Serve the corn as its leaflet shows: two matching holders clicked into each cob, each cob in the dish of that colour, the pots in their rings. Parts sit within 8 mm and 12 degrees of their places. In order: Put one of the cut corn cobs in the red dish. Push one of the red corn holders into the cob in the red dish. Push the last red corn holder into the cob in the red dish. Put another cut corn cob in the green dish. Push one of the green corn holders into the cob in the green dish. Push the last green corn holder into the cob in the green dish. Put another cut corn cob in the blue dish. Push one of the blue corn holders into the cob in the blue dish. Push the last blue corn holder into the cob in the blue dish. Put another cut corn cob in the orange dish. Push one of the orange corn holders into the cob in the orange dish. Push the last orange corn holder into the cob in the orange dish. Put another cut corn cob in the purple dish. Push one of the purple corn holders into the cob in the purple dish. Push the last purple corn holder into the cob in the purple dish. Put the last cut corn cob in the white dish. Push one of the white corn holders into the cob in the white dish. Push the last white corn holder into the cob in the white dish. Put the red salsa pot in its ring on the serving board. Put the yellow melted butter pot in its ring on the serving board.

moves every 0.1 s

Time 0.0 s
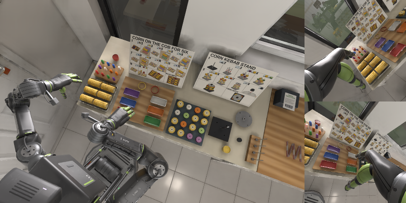C575 R455714283500600499558501581096t515488623i521606624m504606625r487607622l472604602e502695227 L387711321499600500442499419096t515512623i521394624m504394625r487393622l472396602e317712304

R500499498 L500499498
hold
Li501500500r500511501l500502501
Li502500500m501500500r500542494l502524507
Li502500500m502500500r502563467l506554496
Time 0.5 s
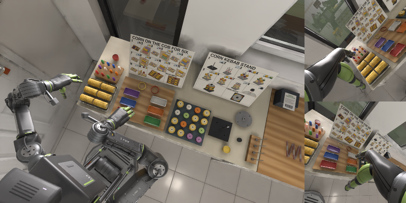C575 R455714282500600499558501581096t515488623i521606624m504606625r487607622l472604602e502695227 L387711321499600499442499419096t515512623i522395624m504394625r487410622l472402605e317712304

Lr503551448l507561468
Ll505539455
Ll501511465
Ll500499484
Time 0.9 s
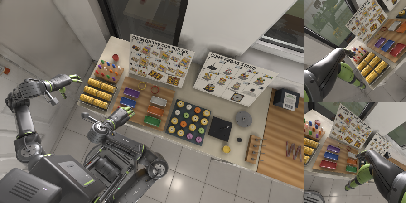C575 R455714282500600499558501581096t515488623i521606624m504606625r487607622l472604602e502695227 L387711321499600499442499419096t515512623i523394624m506394625r490460571l478462564e317712304

Lr500499495l500499494
Ll501500497
Ri501500500r500489501l500498501
Ri502500500m501500500r500458494l502476507 Lr500500499
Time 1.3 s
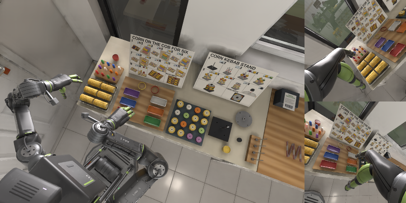C575 R455714282500600499558501581096t515488623i522605624m504606625r487600622l472602603e502695227 L387711321499600499442499419096t515512623i523394624m506394625r490460566l479461560e317712304

Ri502500500m502500500r502437467l506446496
Rr503449447l507439468
Rr502477457l505461455
Rl501488464
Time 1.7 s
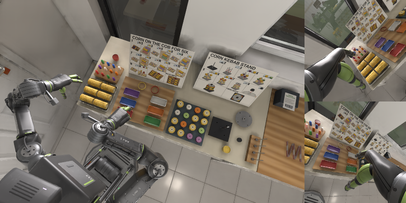C575 R455714282500600499558501581096t515488623i523606624m506606625r490540572l479537570e502695227 L387711321499600499442499419096t515512623i523394624m506394625r490460566l479461560e317712304

Rr500500496l500500486
Rt500501500i501498501m500499500r500500495l500501494 Lt500499500i501502501m500501500
R498507503501499499500t500504501i500495501m500498500e499497500 L504502503502502500500t500496501i500504501m500502500l500500499e499501499
R493519510501497497500t500514504i500490503m500493501l501501497e498493501 L511508510506506501500t500486504i500510503m500507501r500500498l500500498e494499497
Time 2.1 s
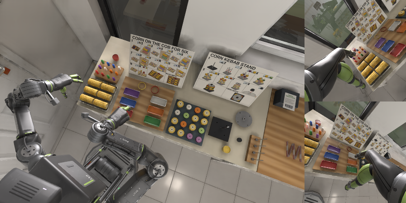C575 R454716284501600500557500582096t515490624i524602625m506605625r490540567l478539560e502694227 L388712323499600502440501420096t515510624i524398625m506395625r490460566l479461559e317712304

R489531516502496495500t500506501i500495500m500495500e495489503 L517514516509509501500t500494501i500505500m500505500r499500500l500499500e493500496
R486539521503495493500t500504500i500497500m500495500e491486507 L520518521511512501500t500496500i500504500m500505500r499500500l500500501e499507498
R484545523503494493500t500500499i500500499m500496500e486495513 L522522523512513501500t500500499m500504500r500500501l500500501e501513498
R484545524502494493500t500503500i500496500m500495500e484509517 L523522523513514501500t500496500i500504500m500505500
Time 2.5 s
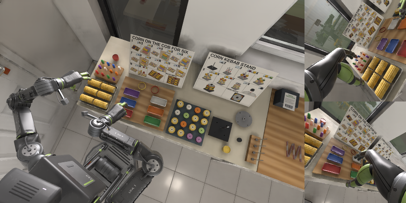C575 R448734293511599503550492586085t515497625i523597626m506598626r490540566l479539559e498690230 L396720333498598517427510433085t515503625i523403626m506402626r490460566l479461560e316715303

R484545523502494493500t500504500i500491500m501490500e480517520 L524521523513514501500t500496500i500503500m500510500
R484546523503494493500t500505500i500496500m501495500 L524522524513514501500t500495500i500504500m501505500
R484546523503493493500t500510500i500491500m500490500 L523522524513514501500t500490500i500510500m501510500
R484546523503493493500t500507501i500499500m500497500r500501499e476533517 L523523523513514501500t500496500m500506500e502508499
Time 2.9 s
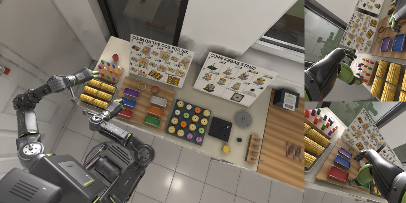C575 R441754304520598507541485590067t515505625i523588626m506588626r490540566l479539559e489699238 L406730345501594535414519453067t515494625i523412626m507412626r490460566l479461560e319721303

R485540521503494493500t501518500i500492500m500491499r500500497l500500498e478541513 L523522524513514501500t500490500i500509500m500511500e506514499
R488532516503496494500t500502499i500498499m500495499r500501500l500500501e481544507 L523521524513514501500t500491500i500503500m500506500
R493521509502497497500t500499499m500495500r500500501l500500501e487532503 L523523523513514501500t500491500i500509500m500505500
R497509503501499499500t499500499i500499499 L523522524513513501500t500491500i500505500m500507500
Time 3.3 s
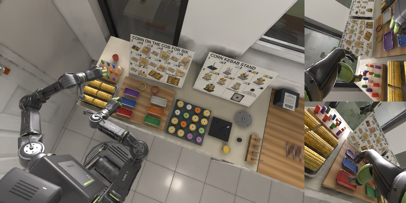C575 R437766310526596511534480592057t515511624i523584625m506582625r490540566l479539560e482715241 L416740357508586550406523475049t515485625i523421626m506420626r490460566l479461560e323727303

Rt501518498i500492500m500492499r500500498l500500498 L523522523513513501500t500491500i500511500m500506500
Rt500501500i500499500m500499500r501500500l501500500 L523522523513514501500t500496500m500507500
Rt500497500i500499500m500501500r500500501 L520519521512513501500t500496500i500507500m500506500
Rt499491501r500500501l500500501 L515514517509510500500t500496499i500505499m500506499
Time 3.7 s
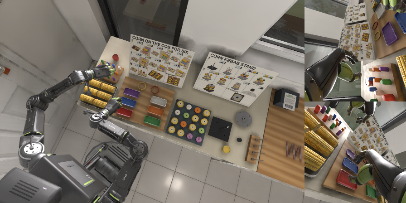C575 R437766311526596512535479592051t515515624i523581625m506580625r490540566l479539559e481715241 L425749368516577562403523497034t515478625i523430626m506429626r490460566l479461560e329731304

L510509510506506500500t500495499
Lt500492499i500506499m500504499r500500499l500500499
Lt501484496i499509498m500507498r500500497l500500497
Lt500496499i500502499m500503499r500500499l501500500
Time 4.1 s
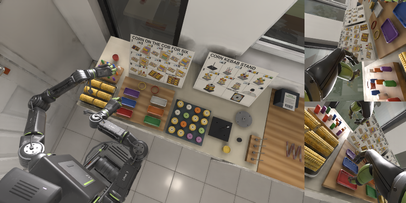C575 R437766310526596512535479592053t515513625i523581625m506581625r490540566l478539560e481715241 L426751370519575564403523501014t516466622i523438624m506436624r490460564l478461558e331732304

Lt500505501i501496501m500498501r500500501
Ll500500502
hold
R500498498 L501497498i500499500
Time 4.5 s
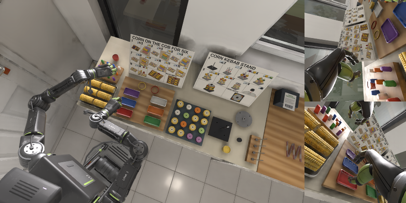C575 R437766311526596512535479592053t515513625i523581625m506581625r490540566l478539560e481715241 L426751370519575564403523501026t515473624i524433626m506432625r490460566l478461560e331732304

L501497497
hold
hold
hold
B498504501
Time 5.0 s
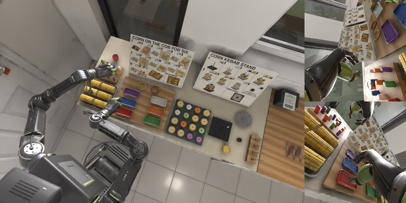C575 R437766310526596512535479592053t515513625i523581625m506581625r490540566l478539560e481715241 L427750370519575564403523501026t515474624i524433625m506432625r490460566l478461560e331732304

B493515502
B487528503
B482539505
R495498500 B479545507
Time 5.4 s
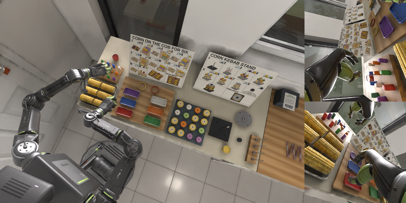C575 R425766313526596512534479592053t515513625i523581625m506581625r490540566l478539560e469715244 L414750372518575564403523500026t515474624i524433625m506432625r490460566l478461560e318732306

B479545506
B481539505
B486529504
B493515502
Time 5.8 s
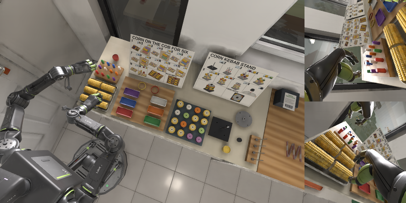C575 R403766317527596512532479592053t515513625i523581625m506581625r490540566l478539560e451715249 L391751376517575564403524499026t515474624i524433625m506432625r490460566l478461560e299732308

hold
hold
L501499499
hold
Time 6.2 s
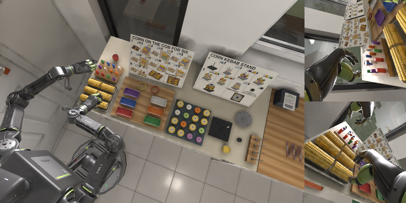C575 R404766317526596512532479592053t515513625i523581625m506581625r490540566l478539560e450715249 L392750376517575564403523499026t515474624i524433625m506432625r490460566l478461560e298733308

hold
hold
hold
hold
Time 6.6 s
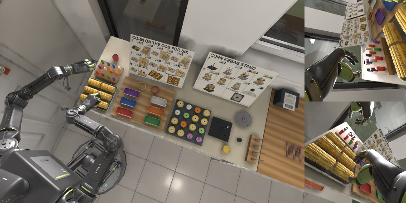C575 R402766317526596512532479592053t515513625i523581625m506581625r490540566l478539560e449715249 L391751376517575564403523499026t515474624i524433625m506432625r490460566l478461560e297732308

hold
R500501499
R500511500e497516498
R500522501e494532495
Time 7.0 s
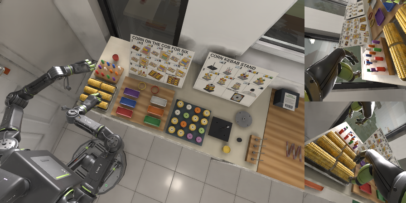C575 R403768317526596512532479592053t515513625i523581625m506581625r490540566l478539560e449718249 L391750376517575564403523499026t515474624i524433625m506432625r490460566l478461560e297732308

R501527500e494534493
R501525499e494530492
R501519498e494523494
R500515498e495517495
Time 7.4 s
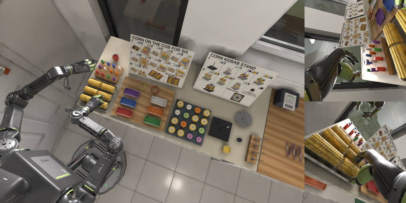C575 R403779318526596512532480592053t515513625i523581625m506581625r490540566l478539560e447731245 L391750376517575564403523499026t515474624i524433625m506432625r490460566l478461560e297732308

R500510499e496513496
R501506499t500506499i500495500m500495500e496510497
R501504498500500499500e498506498
Rt502506500i500495500m500495500
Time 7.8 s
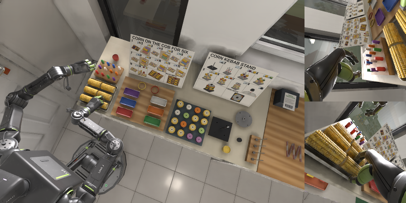C575 R402781317526596512532479592047t513515624i523578625m506577625r490540566l478539560e446735244 L391750376517575564403523499026t515474624i524433625m506432625r490460566l478461560e297732308

Rt502500500i500502500m500495500
Rt502503500i500499500m500499500
Rt502510499i500496500m500496499r500500498l501500498
Rt502508500i500496500m500498499r500500497l501500497
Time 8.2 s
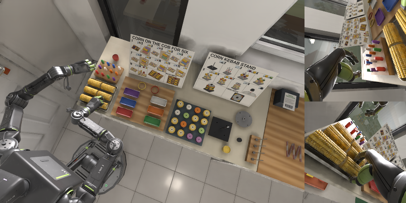C575 R403781317526596512532480592046t513515624i524577625m506576625r490540566l479539559e446735244 L391750376517575564403523499026t515474624i524433625m506432625r490460566l478461560e297732308

R501503499
Rt502509500r500501498l500501498
Rt502510499i500497499m500497499r500501498
Rt502511499i500496499m500496499r500501498l500501498
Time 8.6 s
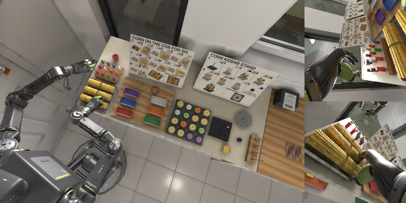C575 R402781317526596512532480592045t513515624i524576625m506575625r490541562l479540556e445735244 L391750376517575564403523499026t515474624i524433625m506432625r490460566l478461560e297732308

R502502499t502512498r500501498 L501500499501501500500
R502495499t503514498i499496500m500495499r500501498 L503502498503503501500
R502485499t503516498i499494500m500494499l500500499 L505504496506506502500
R502472499501500500500t502516498i499494500m500494499r499500498l500500499 L507506495509509502500
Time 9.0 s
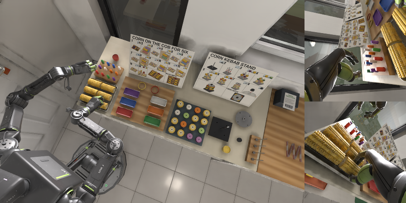C575 R403780317526596512532480592040t515519624i523575625m507573624r490542560l479540555e446734244 L392751376518573566402522503026t515474624i524433625m506432625r490460566l478461560e297733308

R504465497t501514498i500491499m499492499 L508507494511511503500
R513467493499500501500t500515497i499489498m499491498l500501499 L508508493511511503500
R524474490497500501500t500517497m499490498r500501499e522485494 L509508493511512503500
R536483487495499502500t501520496i499489498r500501499l500501499e530488486 L509510494512512503500
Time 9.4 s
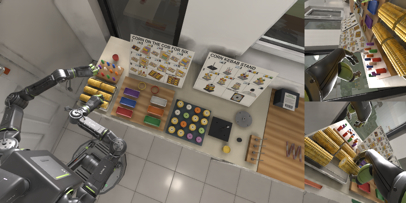C575 R409767315526596510532482593039t515519624i523574625m506572625r490542559l478541553e453728243 L396756374528562573404515524026t515474624i524433625m506432625r490460566l478461560e297733308

R543490485494499502500e534490480 L509509495512511503500
R546494484494499502500t501522495i499489498m500490497r500500498l501500499 L509509494511511503500
R546494483494499502500t501523494i499488497m500489496 L508508494510511503500
R546494483494499503500 L506506496508509502500
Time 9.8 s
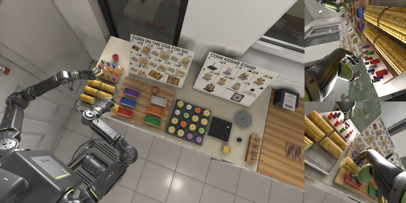C575 R428764309523597502531491595038t514519624i523574625m506572625r490542557l479541552e468725233 L400760372537551577409505541026t515474624i524433625m506432625r490460566l478461560e298734308

R544494484494499503500r500501499l500500499 L504503497506506501500
R536495487495499502500 L502502497504504501500
R525496490496500501500 L501501498502502501500
R515497494e508493492
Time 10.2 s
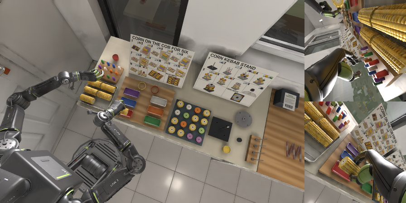C575 R444762304520598495530499595038t514519624i524573625m506572625r490543556l478541551e476723224 L402761372542547578412500547026t515474624i524433625m506432625r490460566l478461560e298734308

R508498497e504496496
Re501499499 L500498498
R500499498
hold
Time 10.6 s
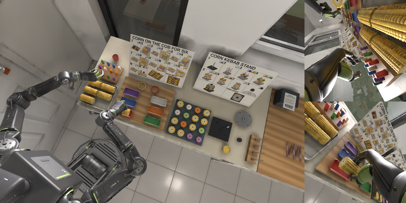C575 R446762304520598494530500595038t514519624i524573625m506572625r490543556l478541551e478722223 L402761372542547578412500547026t515474624i524433625m506432625r490460566l478461560e298734308

hold
hold
R501509501500499500500 L500509502
R501520503500499499500t502520496i499490498m500491497 L499520505
R501525502499499499500t502518497i499491499m500492498 L499525504
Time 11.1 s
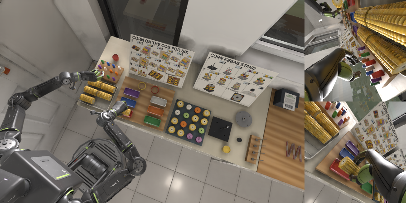C575 R446767305520598494529500596038t514519624i524573625m506572625r490543556l478541551e477724223 L401766373542547578412500547026t515474624i524433625m506432625r490460566l478461560e299736307

R501524500t501517497i499492499 L500523500
R501519499t501516497m500493498 L500519498
R500515498t501515497 L501514498
R500509498501500500500i499492498 L500509499
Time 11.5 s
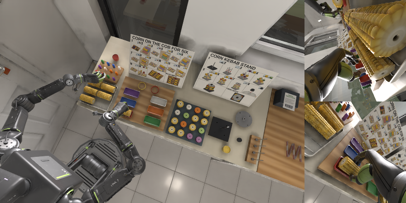C575 R446776305521598493529500596039t514519624i524574625m507572625r490543556l478541551e476728222 L401775374542547578412500547026t515474624i524433625m506432625r490460566l478461560e301741305

R500506499t501514497 L500505499t500495500i500505500m500505500
Rm499494498 L500502498
Ri500494499 L500501499i500505500m500505500
R500502498m500495499 Lt500496500i500505500m500505500
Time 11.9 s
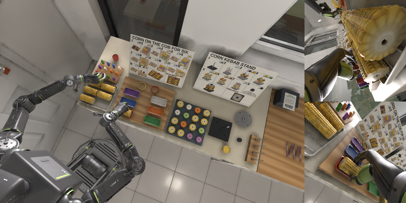C575 R446777305521598494529500596039t514518624i523573625m506571624r490543556l478541551e475729222 L401776374542547578412500547017t515469624i524437625m506437625r490460566l478461560e302742305

Li500503500m500505500
Lt500496500i499500500m500505500
L500499499t500497499i499503499m500501499
Lt500492498i499505499m500503498r500500498l501500498
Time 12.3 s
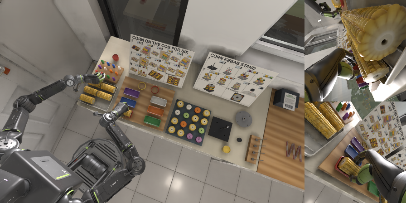C575 R446777305521598494529499596039t514518624i524573625m506572625r490543556l478541551e476729222 L401776374542547578412500547014t515468625i523438626m507440626r490460566l478461560e302742305

Lt501488496i499508498m499505497r500500497
Lt501488496l501500497
Lt501487496i499508497m499507497r500500497l501500497
Lr500500497
